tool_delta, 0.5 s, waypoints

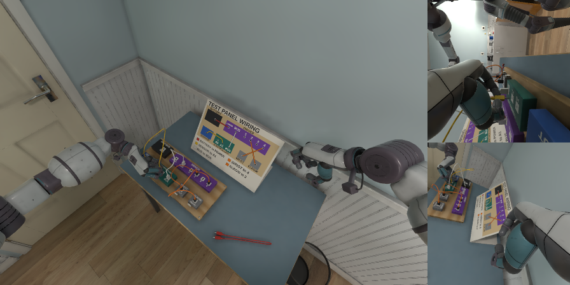R 317 569 316, 0 100 1, -49 0 87, 10, tips 24 36 133, 26 80 135, 9 54 93. L -215 831 467, 80 58 18, -35 20 92, 0, tips 23 -43 133, 27 -67 136, 9 -56 78. Base. Camera 910, 3 80 61, 100 -3 0

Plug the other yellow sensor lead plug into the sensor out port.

R500500500500500500501t500500500i500500500m500500501 L505501504500500499500t502490495i501509495m500500500 B500500500
